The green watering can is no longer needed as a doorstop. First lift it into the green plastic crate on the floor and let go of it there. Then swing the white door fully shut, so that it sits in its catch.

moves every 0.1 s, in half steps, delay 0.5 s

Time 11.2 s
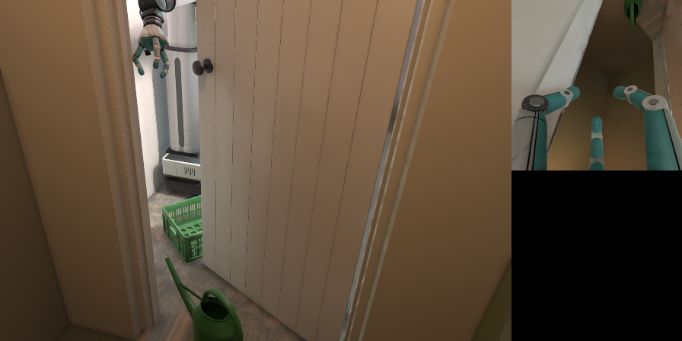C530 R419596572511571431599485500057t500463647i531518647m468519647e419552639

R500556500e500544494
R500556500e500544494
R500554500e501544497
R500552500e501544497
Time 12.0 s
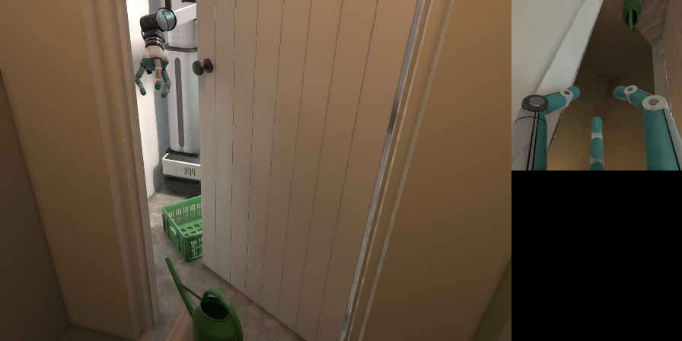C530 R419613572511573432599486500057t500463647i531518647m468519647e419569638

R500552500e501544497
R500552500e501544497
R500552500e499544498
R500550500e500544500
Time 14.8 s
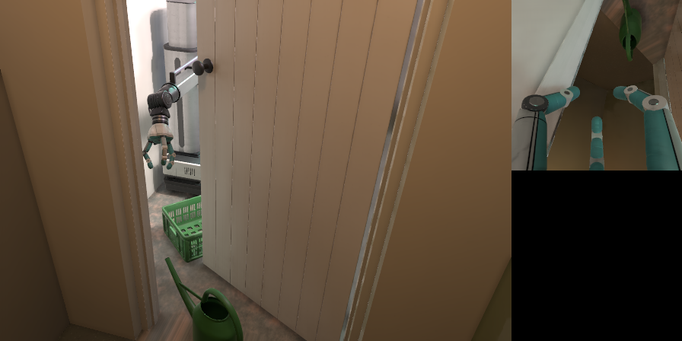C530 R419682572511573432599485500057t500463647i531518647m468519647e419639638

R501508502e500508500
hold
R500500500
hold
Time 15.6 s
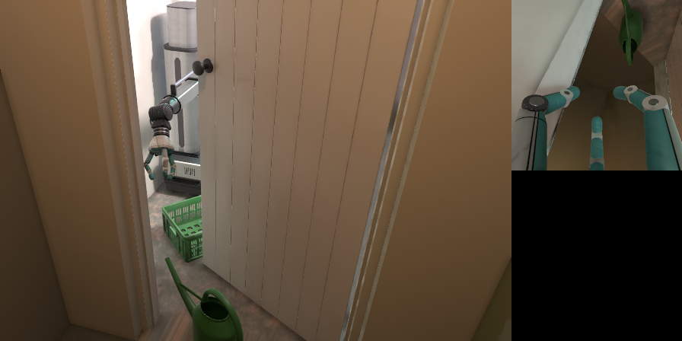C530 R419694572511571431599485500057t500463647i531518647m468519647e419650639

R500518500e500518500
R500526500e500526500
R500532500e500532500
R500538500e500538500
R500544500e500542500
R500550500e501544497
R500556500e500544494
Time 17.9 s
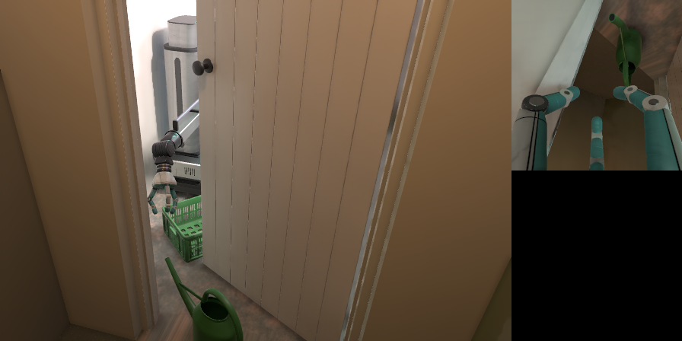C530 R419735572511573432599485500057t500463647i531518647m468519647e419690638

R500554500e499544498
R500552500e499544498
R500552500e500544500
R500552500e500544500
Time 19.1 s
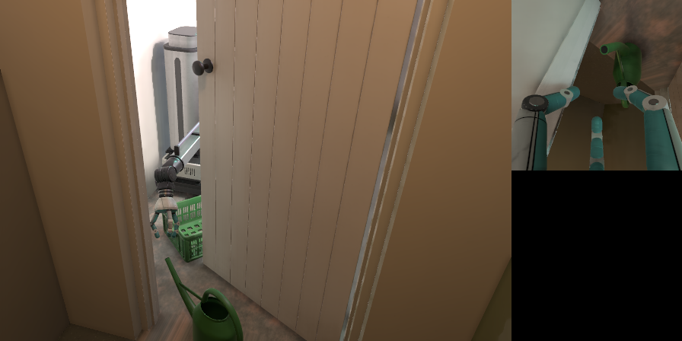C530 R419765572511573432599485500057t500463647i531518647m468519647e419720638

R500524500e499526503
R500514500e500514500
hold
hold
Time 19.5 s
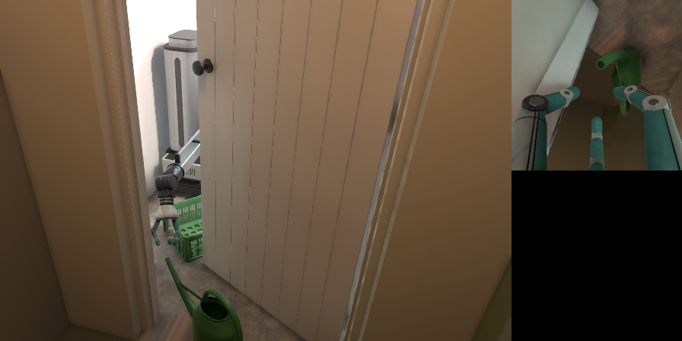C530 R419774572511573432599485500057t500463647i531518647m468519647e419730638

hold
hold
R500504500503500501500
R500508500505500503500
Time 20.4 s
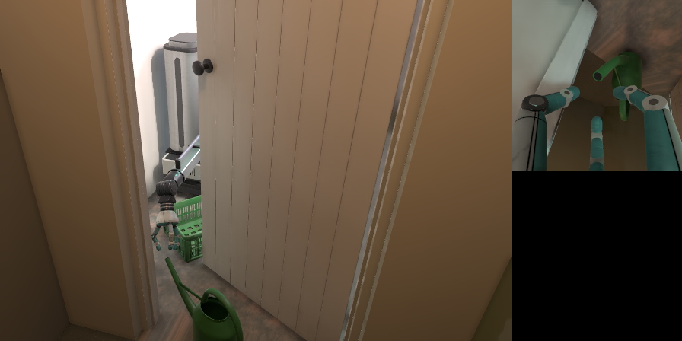C530 R419781572511572431599486500057t500463647i531518647m468519647e419737639

R501530489527500504500
R501526489526500502500
R501522491524500503500
R500516494521500502500
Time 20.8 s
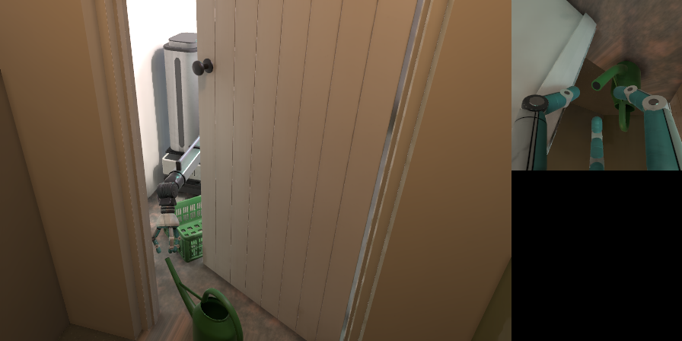C530 R419785572506579439599490497057t500463647i531519647m468519647e421737634

R502512493519500500500t500502500i498499500m502499500
R500508494515500501500t500506500i495497500m505497500
R501506496509500501500
Rt500503499i497498499m503498499
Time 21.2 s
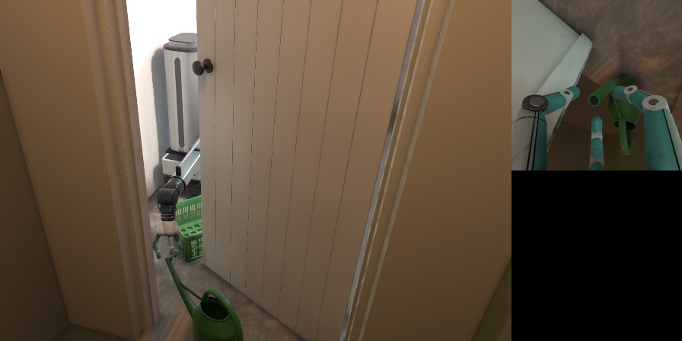C530 R419792570504589455600493495058t500463647i531519647m468519647e422737622

Rt500510497i488493496m512493496
Rt500503499i496498499m504498499
Rt500508498i490494497m510494497
Rt500498502i502501502m498501502
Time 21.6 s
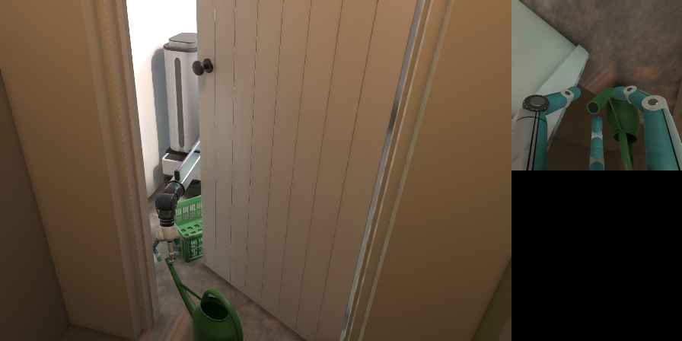C530 R419795569502595468600495494054t500465647i530518647m470518647e422736614

Rt500501502i500500502m500500502
Rt500501501i500500502m500500502
Rt500505500i497498501m503498501
Rt500505500i496497500m504497500
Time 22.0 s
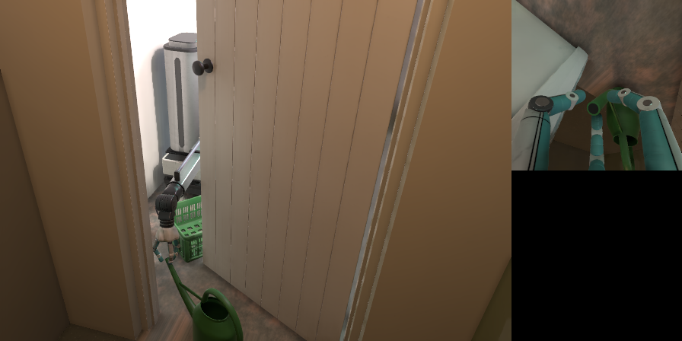C530 R419795569502595469600496494034t500474645i521512645m479512645e423737613

Rt500505500i496497500m504497500
Rt500505500i495497500m501500500
Rt500505500
Rt500505500i495498500m499500500
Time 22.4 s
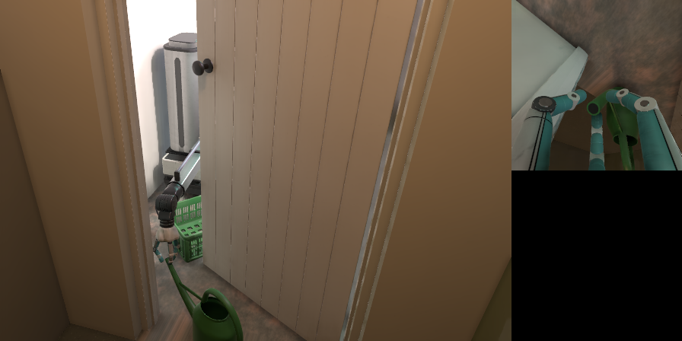C530 R419795569502595469600496494034t500474647i521512646m479512646e423737613

Rt500505500i495497500
Rt500499500i495497500
Rt500507497i491494495m511493495
Rt500514493i484491489m520489490
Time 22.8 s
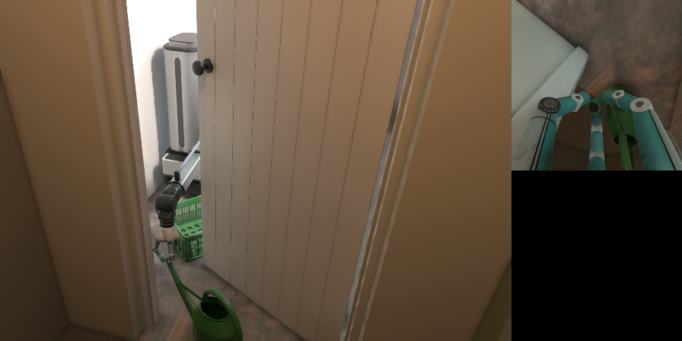C530 R419795569502595469600496494023t500481646i516509647m482510647e423737613

Rt500516492i483491488m522488488
hold
R499500503
R497500509
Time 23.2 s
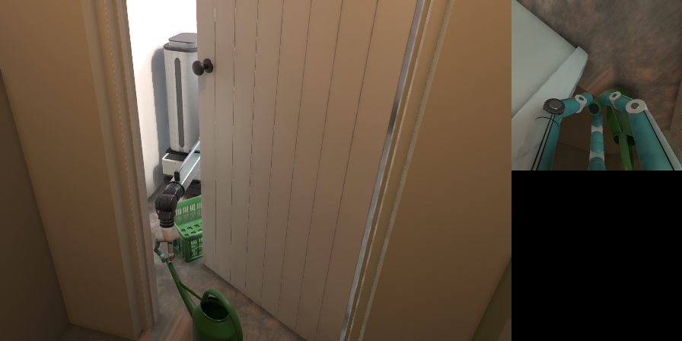C530 R419795569502595469600496494019t500484647i512507648m481511647e423737613

R495500518502504499500t500515492i482491488m521488488
R491500532502508499500t500517490i480490486m524487485
R486500547501508502500t500519489i478489484m526485483
R479500566501510502500
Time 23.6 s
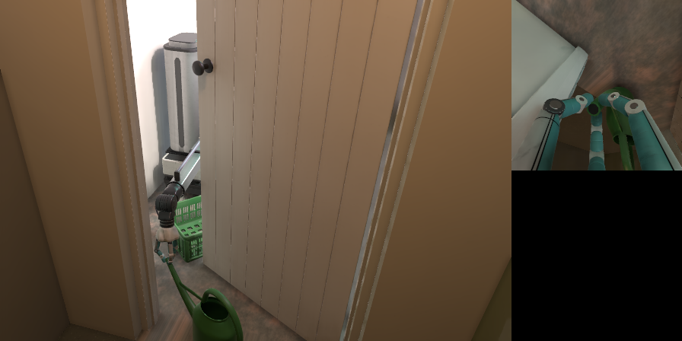C530 R419795569502595469600495494015t500485646i511506646m482510646e423737613

R474500577500514500500t500519489i477489483m526485483
R474500584500514500500
R474500584501512502500
R474500584503512501500
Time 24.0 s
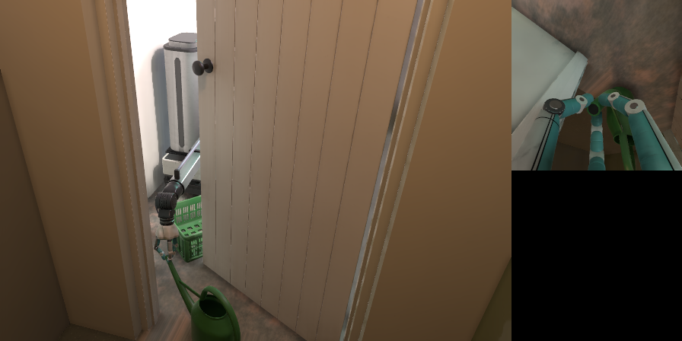C530 R417795574502595469599495490015t500486646i511505646m483510646e422737616

R472500584503512501500
R472500584503512501500
R474500584503510501500
R474500584502508499500
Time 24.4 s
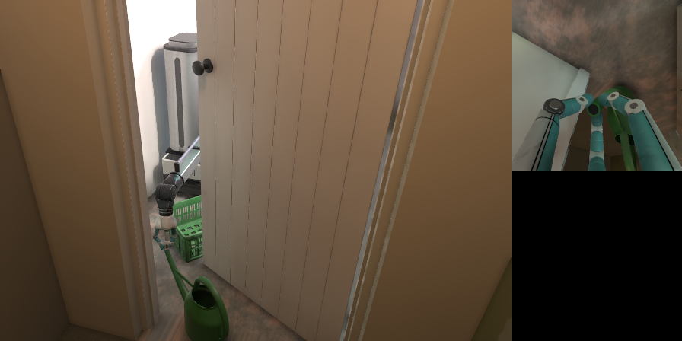C530 R412795591499595469598495481014t500486646i511505646m483510646e419737632

R472500584500508500500i476490483
R474500582501508502500
R475500579503508501500
R478500568503506501500
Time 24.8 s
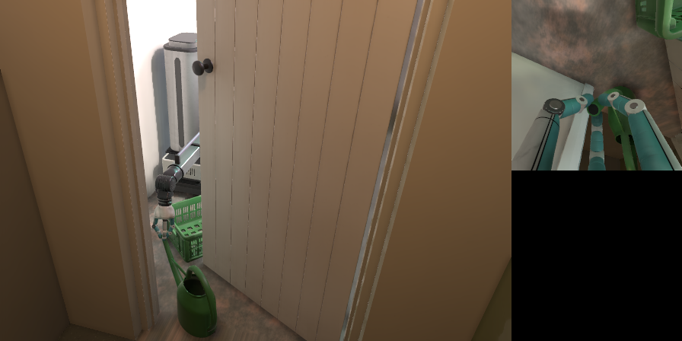C530 R406795609496595469596495473014t500486646i511505646m483510646e416737650

R482500556503504501500
R487500538503504501500
R493500523t499515492i481493488m520488488
R497500509t500505498i493498497m507496497
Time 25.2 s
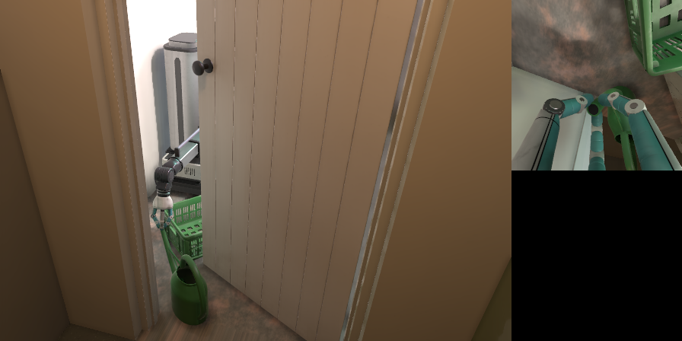C530 R400795626494595469594495467014t500486646i511505646m483510646e412737667

Rt500499500i501500500m500500501
R500500500m499500500
hold
R500500500500500500500t500500499i500501499m500500499
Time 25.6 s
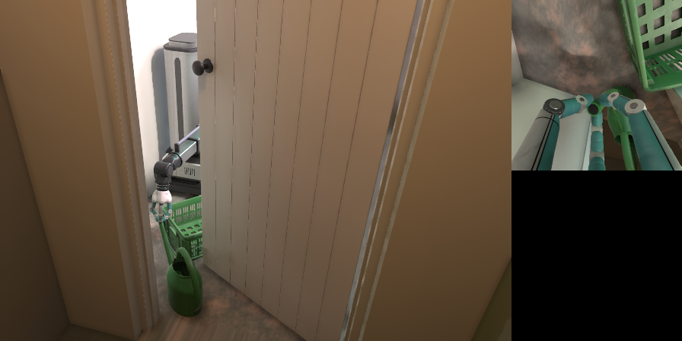C530 R397795637493595470593495464014t500486646i511505646m483510646e410737679

Rt500498499i502502499m498501499
Rt500493500i508506500m494504500
Rt500488500i512508500m490506500
Rt500488500i511507501
Rt500493500m496502500
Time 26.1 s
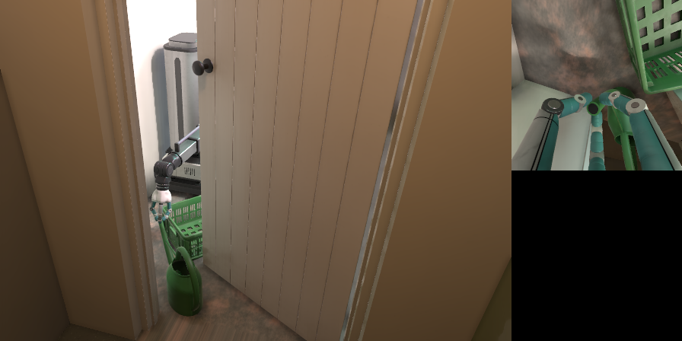C530 R396795638493595471593496464019t500483647i513506646m481511647e410737680

hold
Rt500498500i504502500m499500500
R501496502496500501500t500494500i506504500m496502500
R501492504490500503500t500491500i508505500m493504500
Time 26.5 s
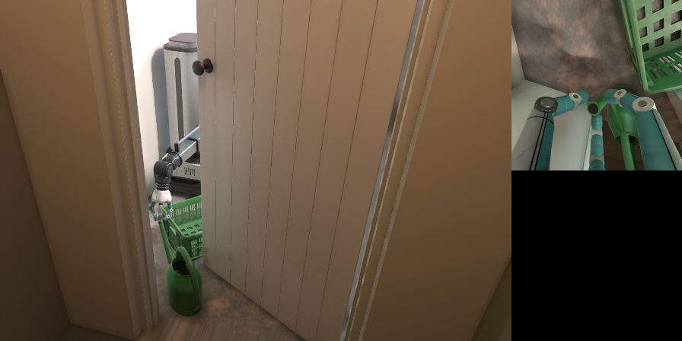C530 R396795638493595470593496464037t500474646i521512646m474515646e410737680

R502486508482500504500t500489500i509506500m491506500
R501480510477500505500t500489500i510506500m490506500
R502472512471500507500t500489500i510506500m490506500
R504464511467500508500
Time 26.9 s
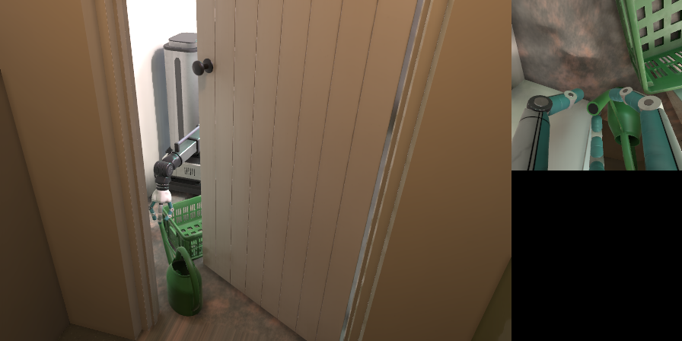C530 R396795638493595470593496464047t500469646i527515646m471516646e410737680

R506460506465496509500i505503500m497502500
R510460493467490508500
R518470463477480507500
R524480436485470507500
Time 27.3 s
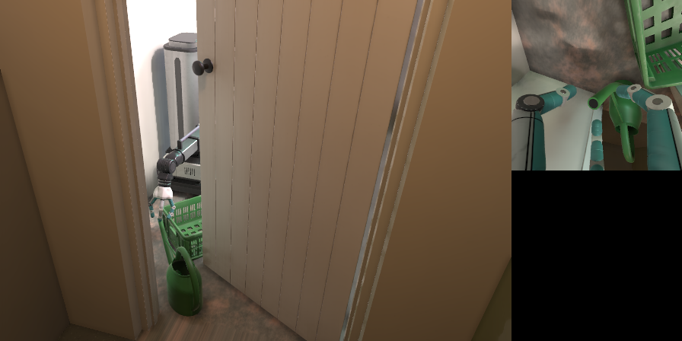C530 R397792639490590457593494465072t500456646i537521646m461522646e412737687

R529486421492464507500
R533488420493464504500
R538488421493464504500
R542486421490464503500
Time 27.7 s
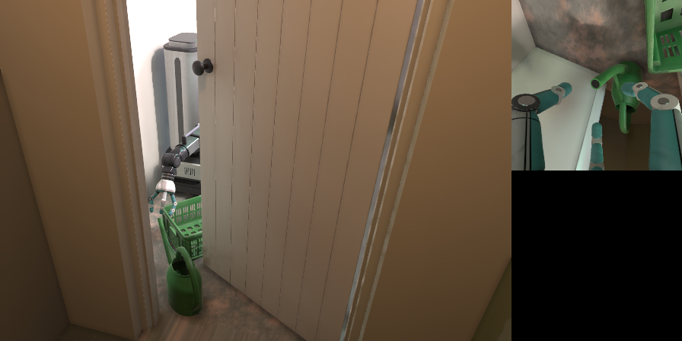C530 R399784638488576437595491472084t500450646i543525647m457525646e415737700

R547484422489464504500
R547480424488464502500
R548478426485466500500
R548476428484468501500
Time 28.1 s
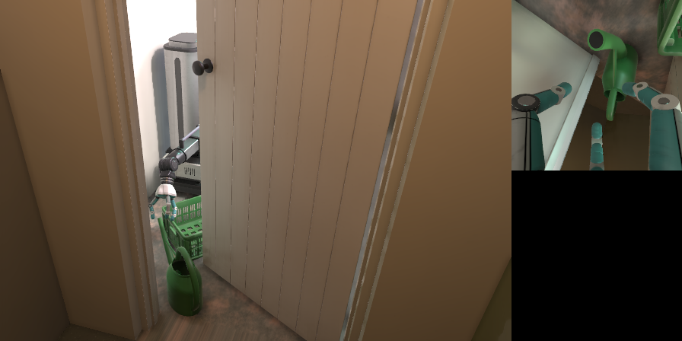C530 R404781623500572431600494494084t500450646i543525646m457525646e414737690

R544476435482470502500
R537478444484476501500
R525482460487484500500
R514488477492490501500
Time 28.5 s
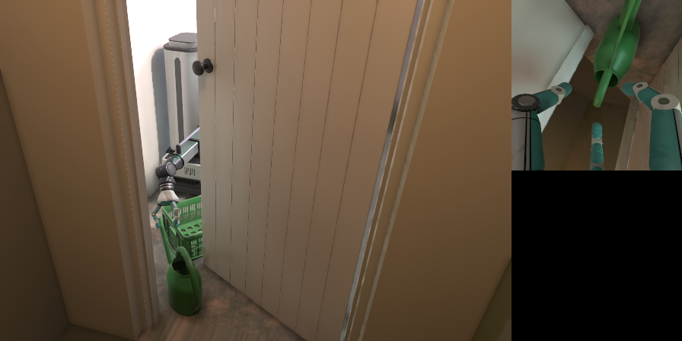C530 R416777605519566428597498524084t500450646i543525646m457525646e413736675

R505494490
hold
R500498500
hold
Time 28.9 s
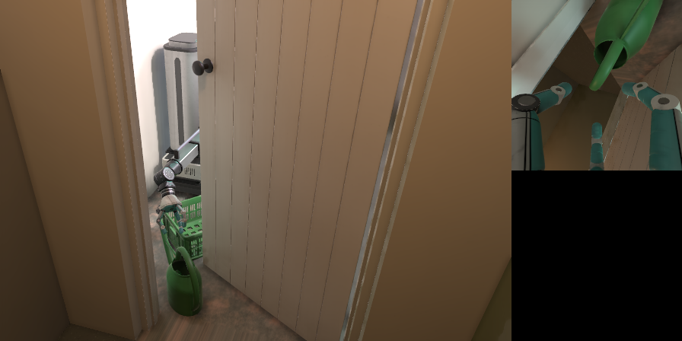C530 R425772591533558426590503542084t500450646i543525646m457525646e413737662

R500500500500498500500
R501504497502498499500
R504508492506498500500
R508516487511494501500
R513524481516492503500
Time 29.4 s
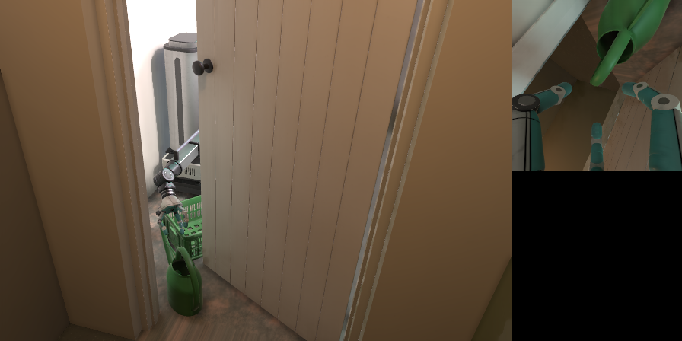C530 R427771589535556425589504545084t500450646i543525646m457525646e413737659

R515534474521492506500
R516540472526494509500
R516540472526496510500
R515536476525498513500t500502500i498499500m501499500
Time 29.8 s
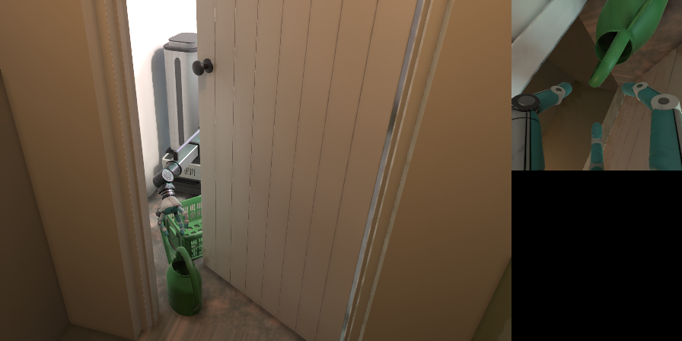C530 R427772588537558427588503547084t500450646i543525646m457525646e412737658

R510532480521500512500t500505500i495497500m504497500
R507526481518500511500t500509500i493496500m507495500
R502518487513500506500t500510500i491495500m509495500
R501510491508500504500t500504500i495497500m506497500
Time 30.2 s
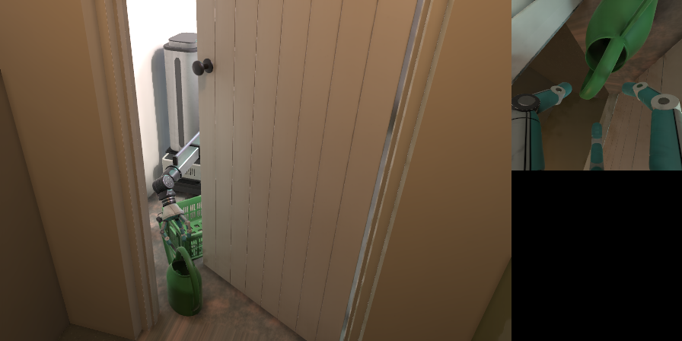C530 R431780583537571440586499551084t500450646i543525646m457525646e414737647

Ri499500500m501500500
R501502497t500502500i499499500m501499500
Rt500504499i495497499m504497499
Rt500508499i490494498m510494498
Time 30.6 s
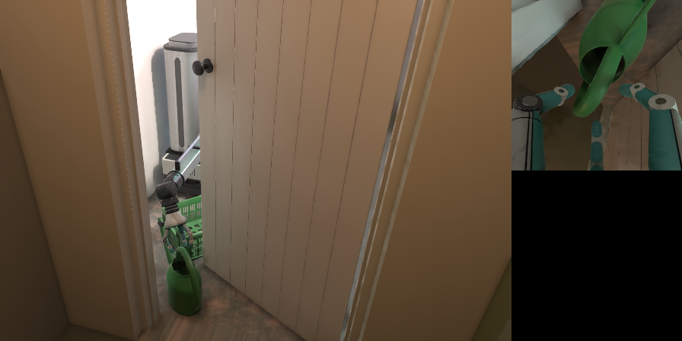C530 R432786580531581450586499552075t500455646i540523647m460523646e419737635

Rt500501500i498499500m502499500
Rt500503501i499499501m502499501
Rt500503501i498499501m502499501
hold
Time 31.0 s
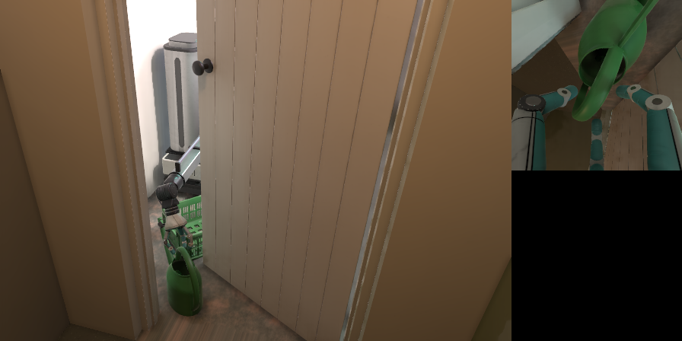C530 R432788579530583453586498551064t500460646i535520647m465520646e420737632

Rt500505500i496498500m504498500
Rt500505500i496498500m504498500
Rt500505500i496498500m504498500
Rt500505500i496498500m504498500
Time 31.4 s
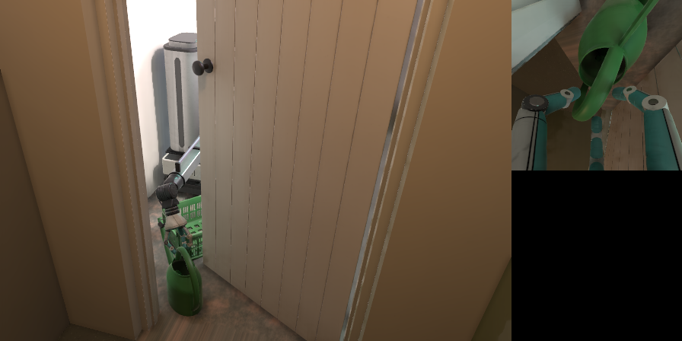C530 R432788579530583453586498552054t500465646i530517646m470517646e420737632

Rt500505500i496498500m504498500
Rt500500499i496498500m504498500
Rt500499500i496497500m504497500
Ri501500500m504497500
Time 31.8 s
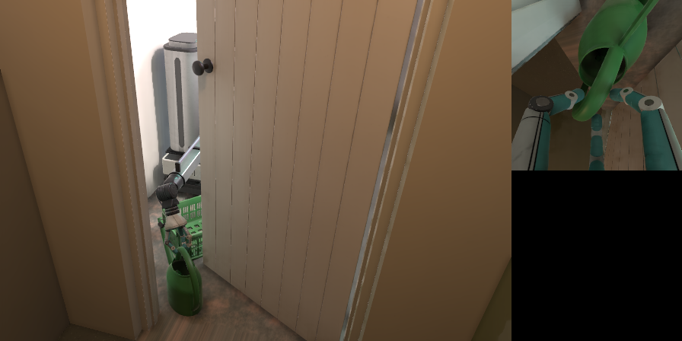C530 R432788579530583453586498552044t500470647i526515646m474515646e420737632

Rm504497500
Rm505497500
Ri501500500m505496500
Rm506496499
Rm506495499
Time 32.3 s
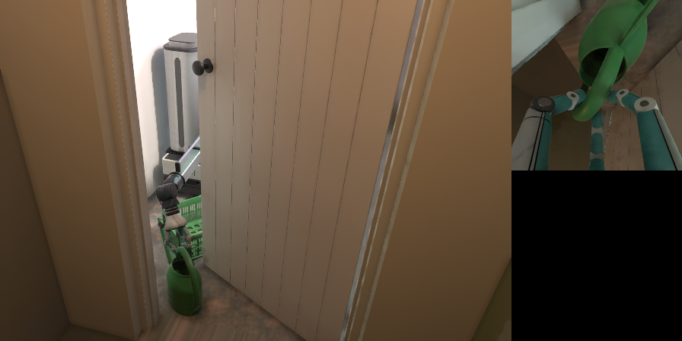C530 R433788579530583453586498552035t500472647i521513647m479513647e420737632

Rm507495499
Rt500505498i496498498m505496497
Rt500511496i489493495m511492493
R500498500t500517493i482490491m517488488
R500490500t500517493i484490492m517487488e500490500
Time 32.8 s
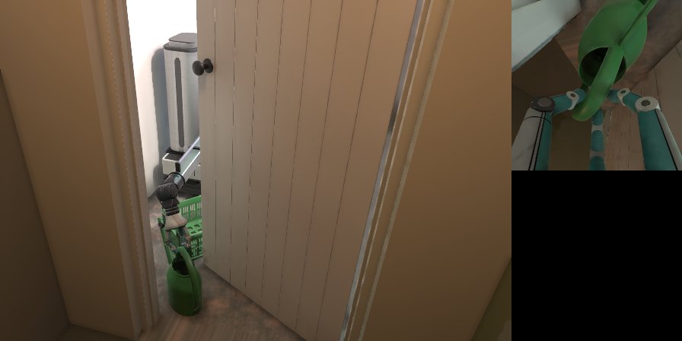C530 R433788579530583453586498552034t500472647i523513647m483511648e420737632

R500478500m516487489e500478500
R500466500t500517493i494493496m512487491e500466500
R500456500i496494497m508486493e501460502
R499446503m504485494e498456507
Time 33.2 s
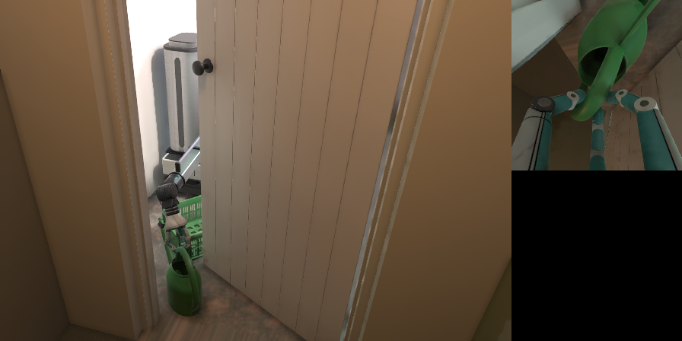C530 R432788579530583453586498552027t500473647i518511644m487510646e420737632

R499438503501500502500e497454511
R501442502i496493497m503484494e498456507
R500444500e499456503
R500446500e500456500
